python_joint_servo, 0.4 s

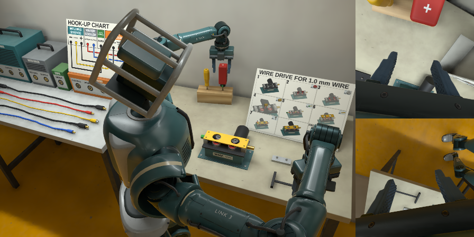R joints 112 52 -100 104 -75 94 -38, 443 -241 302, 0 0 -100, -100 1 0, 69. L joints 102 78 -98 75 -88 95 -116, 429 563 243, -1 0 -100, 92 -39 0, 60. Torso joints 486. Base. Camera 42 -719 1045, 9 77 -63, 98 -18 -8
right.servo_j([1.959, 0.912, -1.753, 1.823, -1.311, 1.638, -0.660])
right.gripper.move(0.069)
left.servo_j([1.783, 1.359, -1.706, 1.309, -1.543, 1.660, -2.027])
left.gripper.move(0.060)
torso.move(0.486)
base.move(0.000, 0.000, 0.000)

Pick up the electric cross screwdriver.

right.servo_j([1.960, 0.913, -1.752, 1.822, -1.309, 1.640, -0.661])
left.servo_j([1.725, 1.274, -1.776, 1.054, -1.501, 1.544, -2.233])
left.gripper.move(0.056)
